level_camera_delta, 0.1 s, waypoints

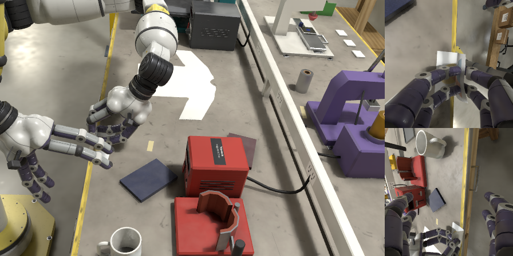R -243 842 751, 64 77 5, -76 64 -6, 202, tips 29 -117 235, 29 117 235, -29 117 235, -29 -117 235. L -209 930 1006, -50 86 -7, -86 -50 -6, 0, tips 29 41 236, 29 21 220, -29 23 217, -29 41 236. Camera 1842, 8 64 76, 99 -12 0

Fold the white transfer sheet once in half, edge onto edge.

R499499500t500500500i500500500m500500500r500500500 L506499500500499499501t500496499i500506495m500503498r500496500
